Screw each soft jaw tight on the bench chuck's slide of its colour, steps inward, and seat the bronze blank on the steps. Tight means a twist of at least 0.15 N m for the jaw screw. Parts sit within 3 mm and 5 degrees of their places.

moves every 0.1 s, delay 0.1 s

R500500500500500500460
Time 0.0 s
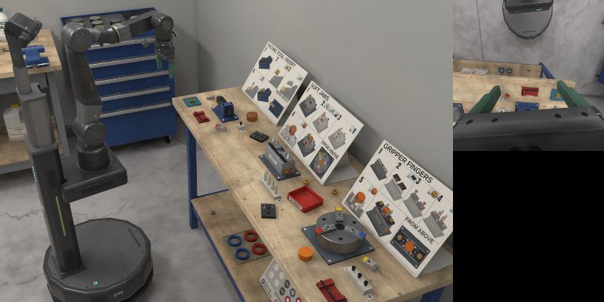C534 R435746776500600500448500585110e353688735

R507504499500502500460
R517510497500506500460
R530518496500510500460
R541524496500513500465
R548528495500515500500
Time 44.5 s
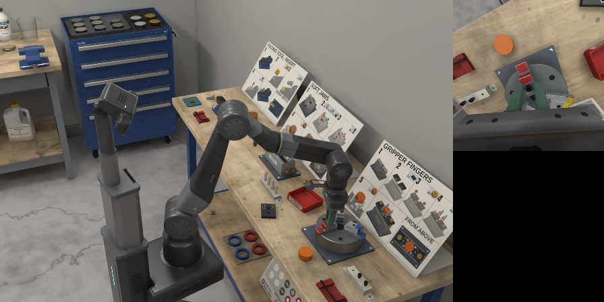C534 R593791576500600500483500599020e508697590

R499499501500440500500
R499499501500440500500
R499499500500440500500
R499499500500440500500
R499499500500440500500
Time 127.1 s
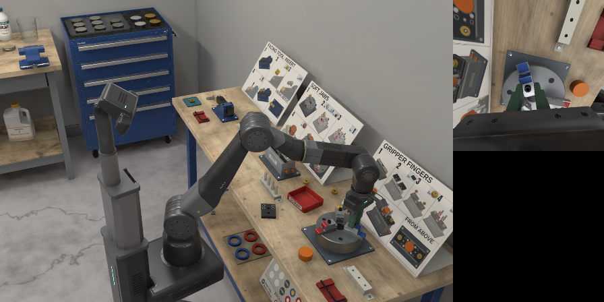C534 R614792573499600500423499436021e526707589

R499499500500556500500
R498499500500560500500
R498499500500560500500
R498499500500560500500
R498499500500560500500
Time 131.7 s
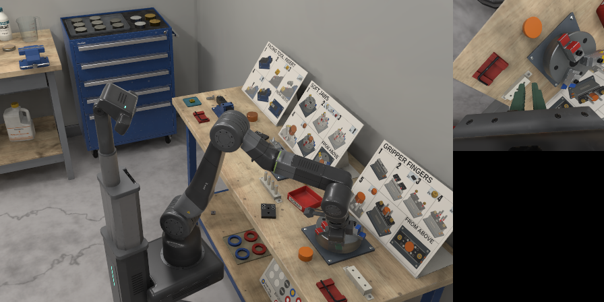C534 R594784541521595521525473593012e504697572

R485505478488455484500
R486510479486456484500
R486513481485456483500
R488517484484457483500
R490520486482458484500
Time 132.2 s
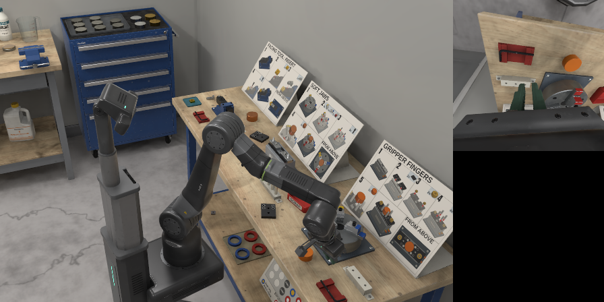C534 R585788528533592523436504576012e500696568

R492524490480458484500
R494526493479458484500
R496527495478459485500
R497526496478462486500
R498524498484473490500
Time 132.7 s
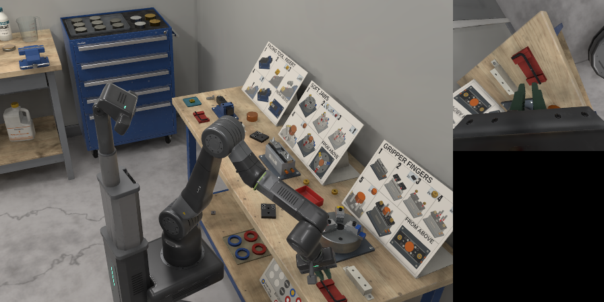C534 R582801522543588520410543502012e500697564

R498520500490484494500
R499512501
R499503501499498499500
hold
hold
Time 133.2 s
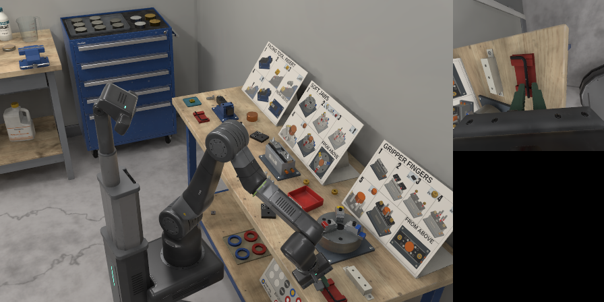C534 R581810521547587518419550469012e503699562

R500500501
hold
R502502502
R506508503
R508511504
R507510503
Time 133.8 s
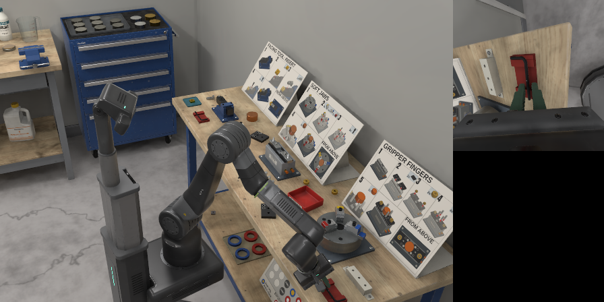C534 R583812522547587518419550469012e504699561

R504506502
hold
hold
R499500501500501500488
hold
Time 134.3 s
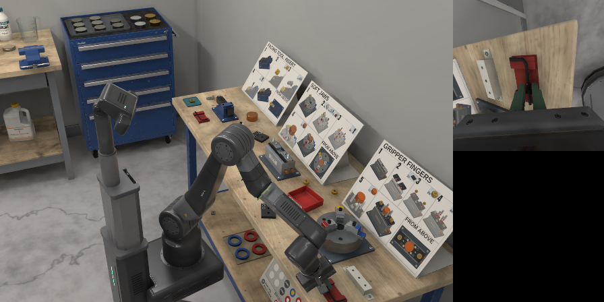C534 R585815522547587518419550469012e507701560

hold
hold
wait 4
R499486501
R500471501499498502500
R501458503494488507500
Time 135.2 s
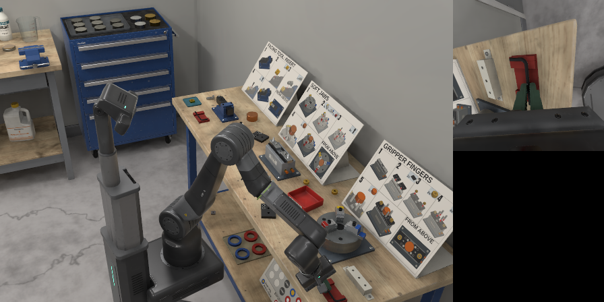C534 R585813522547587517419550470005e506700561

R501453505488478514500
R500452509483473518500
R500454514481471519500
R502459522479471518500
R504465530477471516500
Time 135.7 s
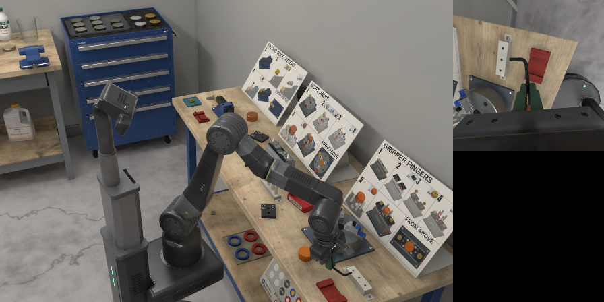C534 R585789526518598508429519432005e503697570

R505474538476471514500
R505482544475471512500
R505490547474472510500
R506495548473472507500
R507498547472472504500
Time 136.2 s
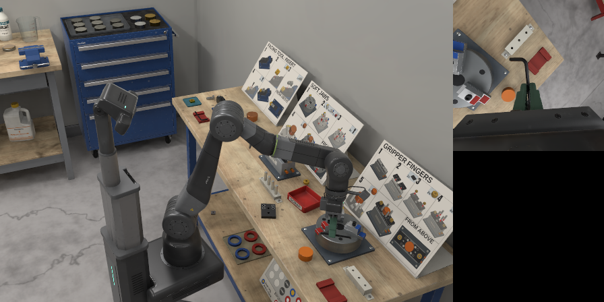C534 R588777544499596471470472409005e502695586

R507499547472472502500
R507499547473472499500
R507500545474472497500
R506502543476474495500
R506504539480478494500
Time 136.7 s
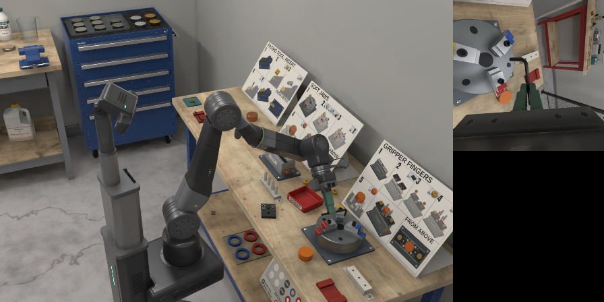C534 R593776572525566429519425437005e499694599

R504509527489487496500
R502513513497495499500
R501509504
hold
hold
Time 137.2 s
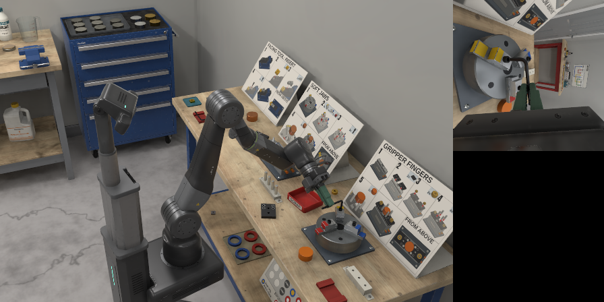C534 R595780585544550426526413457005e501696605

R499499499
hold
hold
R500500499
hold
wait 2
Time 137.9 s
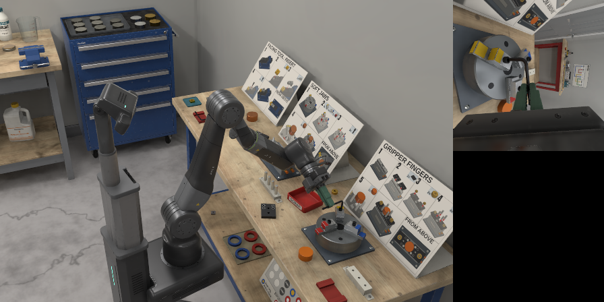C534 R595781585544550426526414457005e501696605

R498502501
R497505501
R498505501
hold
R499502500
